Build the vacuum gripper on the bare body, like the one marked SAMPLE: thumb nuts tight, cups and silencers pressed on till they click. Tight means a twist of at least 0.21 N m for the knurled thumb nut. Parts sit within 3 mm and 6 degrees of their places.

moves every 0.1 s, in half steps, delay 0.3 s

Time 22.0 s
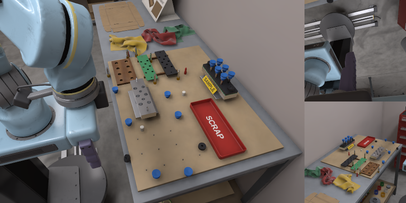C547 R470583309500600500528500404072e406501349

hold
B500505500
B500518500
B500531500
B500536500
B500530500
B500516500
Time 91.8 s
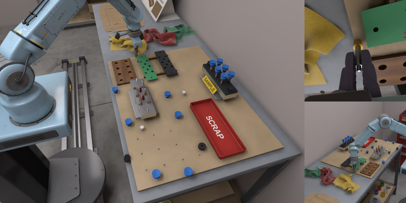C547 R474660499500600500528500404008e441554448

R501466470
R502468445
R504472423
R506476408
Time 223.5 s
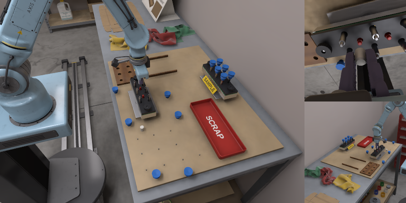C547 R485642414500600500528500404015e445522399

hold
hold
R500504500
R502508501
R502512501
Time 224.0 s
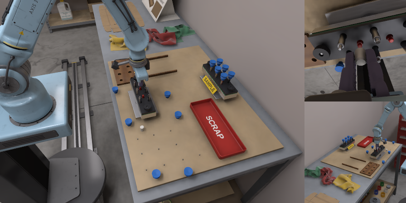C547 R485644414500600500528500404015e446523399

R500512500
R500512500
R500510500
R500512500
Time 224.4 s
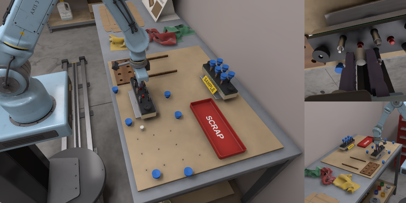C547 R485646414500600500529500404015e447524399

R500512500
R500512500
R500508500
hold
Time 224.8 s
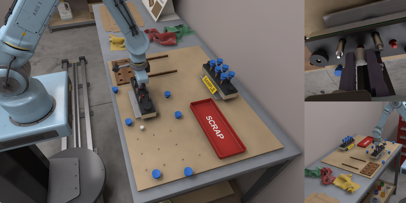C547 R485648414500600500529500404015e449525400

hold
R500500500
hold
hold
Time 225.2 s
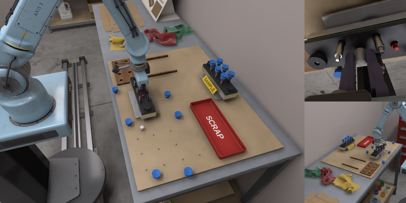C547 R485649414500600500528500404015e449526400

hold
R502500501500500500514
R502500501500500500510
hold
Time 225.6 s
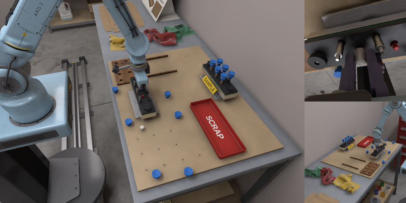C547 R484649414500600500528500404015e449526400

hold
hold
R498502503
R497498505
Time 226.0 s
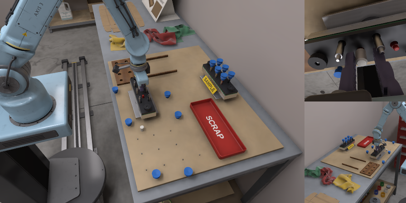C547 R485649414500600500528500404025e449526400

R498484503
R499470497500498500500
R500466484500490500500
R501470468500480500500
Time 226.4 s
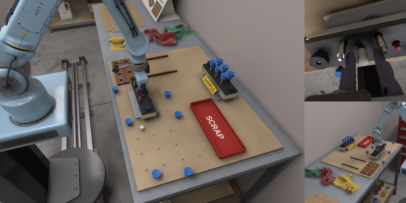C547 R484649415500600500528500404025e449526401

R500478444500462500500
R502488427500446500507
R502494415500438500500
R501494412500434500500
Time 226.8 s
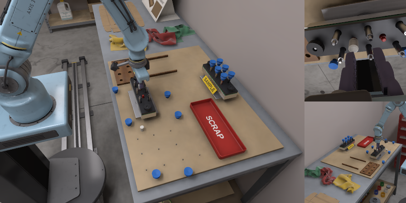C547 R484642410500600500539500408025e445521396

R499498423500436500500
R500506430500436500500
R499522427500436500500
R500538426500436500500
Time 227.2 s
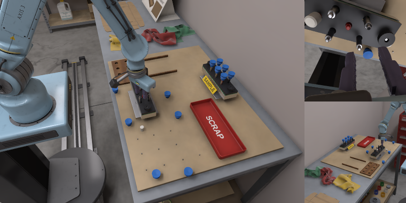C547 R485640392500600500577500436032e445519381

R500552433500438500500
R498560441500440500500
R498550457500448500500
R500538469500460500500
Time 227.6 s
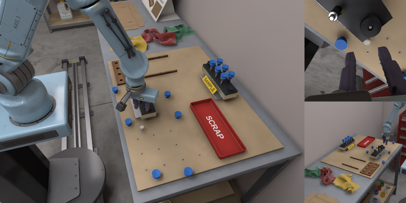C547 R485646376500600500598500479032e448522367

R501534479498478499500
R502530489
R501518498
hold
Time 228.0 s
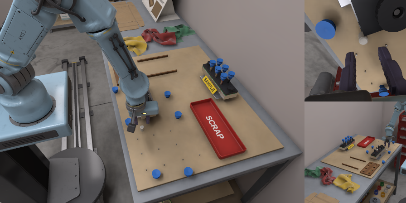C547 R484657368500600500599500514032e455529358

hold
R500502500500500500496
R501512503
R502522508
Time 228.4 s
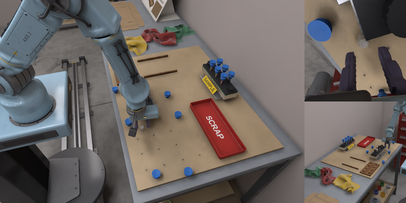C547 R485660367500600499599500515032e458532358

R503524511
R504522509
R506516506
R505512503501500498481
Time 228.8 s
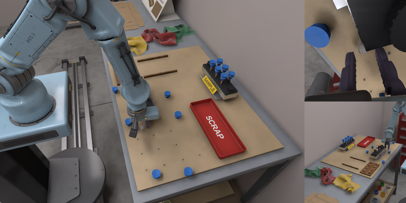C547 R485663368500600500599500515028e460534360

hold
hold
hold
hold
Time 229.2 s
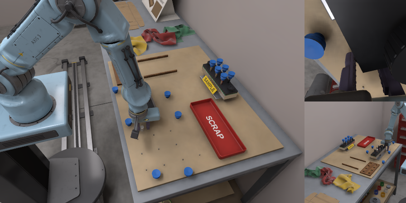C547 R486666369500600500599500515026e463537362

hold
R500498500
R500484500
R502466501
R502446501
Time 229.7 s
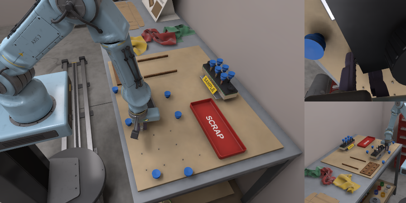C547 R486666369501600500599499515015e463537362

R501434505
R500426519502506501500
R500430535501516503500
R501448538499534502500
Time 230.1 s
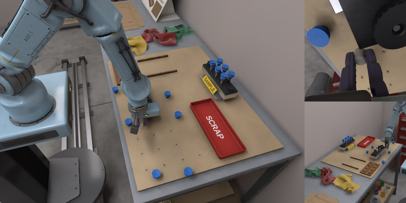C547 R486658369501600500599499515015e458532360

R503468534500552500500
R504480533500562500500
R502484536500562500500
R502486543500562500500
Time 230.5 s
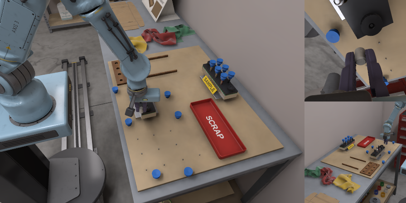C547 R486645375500600500600500501015e448523362

R503488546500562500500
R503486550500562500500
R501484549500562500500
R502486543500560500500
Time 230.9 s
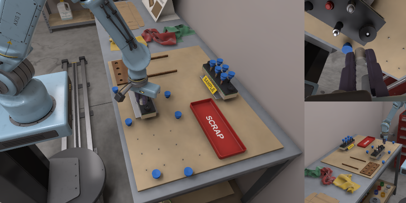C547 R487641385500600500587500451015e446520371

R504492540500560500500
R505500535500550500500
R504508533500542500500
R502518524500528500500
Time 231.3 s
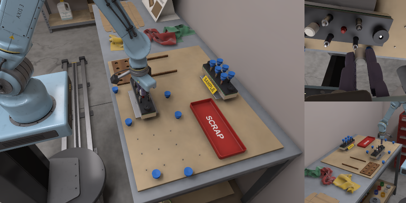C547 R487638395500600500556500417015e444518381

R500524519500518500500
R499524509
R500522504
R500514500
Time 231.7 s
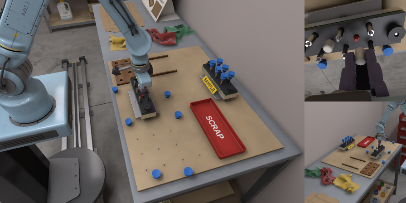C547 R488641401500600500531500405015e445520389

R500504500500500500500
hold
hold
hold
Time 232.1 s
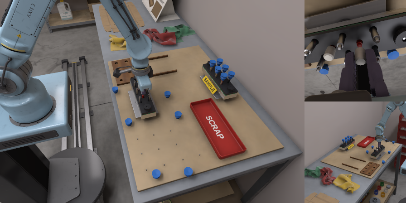C547 R488644402500600500529500404015e448522391

R501504498
R503508499
R503510499
R502512501
R500512500
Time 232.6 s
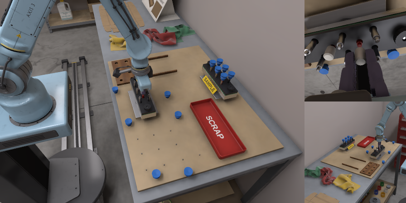C547 R488645402500600500529500404015e448523391

R500512500
R500510500
R499512502
R499512502
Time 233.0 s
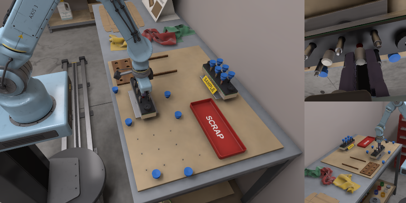C547 R488647402500600500529500404015e450524391

hold
R500504500
hold
hold
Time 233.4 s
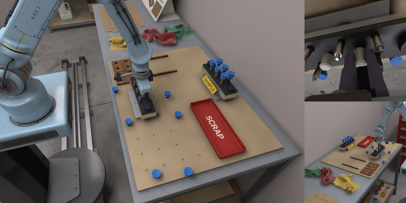C547 R488649402500600500529500404015e452526392

R500500500
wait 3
R500500500500500500514
R500500500500500500510
hold
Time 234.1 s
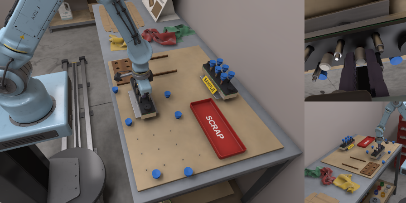C547 R488649402500600500529500404015e451526392

hold
hold
R500502504
R499496506
R500482504
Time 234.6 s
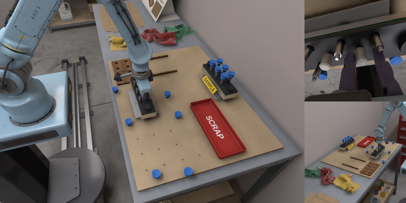C547 R488649402500600500529500404025e451525392

R500468496
R503456479
R507458457
R510474429
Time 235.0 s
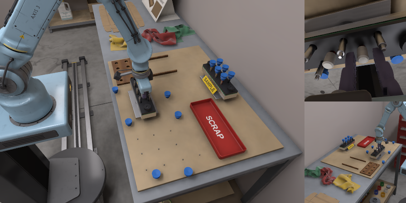C547 R488648403500600500529500404025e450525392

R511498411501500503519
R512518405
R512528402500500500500
R512530402
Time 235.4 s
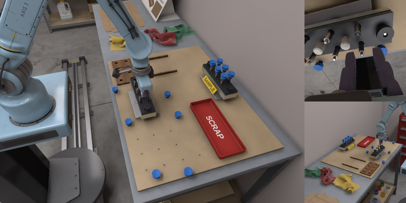C547 R489640396501600500529500404025e446520385

R513530400
R515530397
R515530397
R513528400
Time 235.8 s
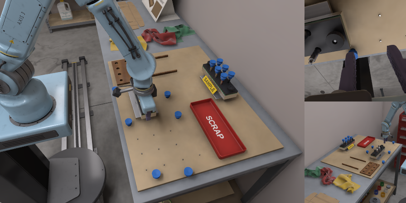C547 R492645373500600500529500404044e450523372

R512528402
R511528404
R508526412
R507522425
